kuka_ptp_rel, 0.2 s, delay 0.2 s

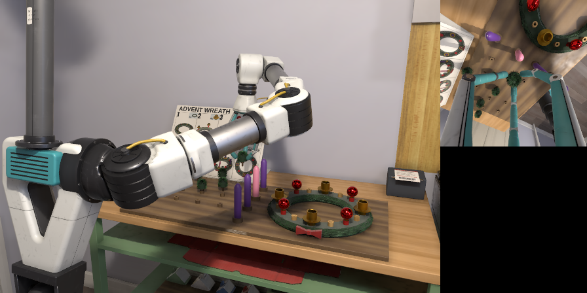R joints 120 45 -96 74 -75 103 25, 621 -242 1016, -3 5 -100, -100 -9 3, 33, tips 0 -21 198, 20 12 198, -21 13 199. Torso joints 232. Base. Camera -540 -656 1371, 89 38 -25, 39 -92 -1

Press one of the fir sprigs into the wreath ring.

PTP_REL {A1 3.35, A2 6.20, A3 -3.68, A4 2.62, A5 0.16, A6 0.23, A7 -5.75}
GRIP(18.5)
